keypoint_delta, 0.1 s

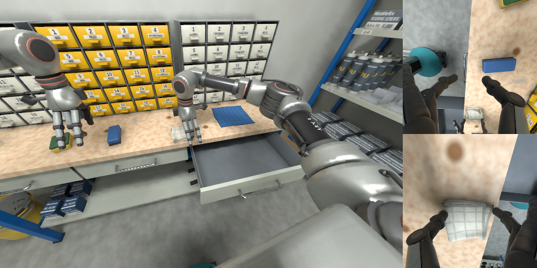R -67 422 507, -2 100 4, 40 4 -92, 86, tips 0 -53 145, 23 102 129, 0 51 147, -23 103 129. L -407 295 373, 0 100 0, -24 0 97, 46, tips 0 33 145, 23 -102 129, 0 -31 147, -23 -103 129. Base. Camera 1309, 0 66 75, 100 0 0

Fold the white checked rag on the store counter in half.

R500507500498500504502500496t500500500i500500500m500500500r500500500 L500500500499500505501500496t500500500i500500500m500500500r500501500 B500500500
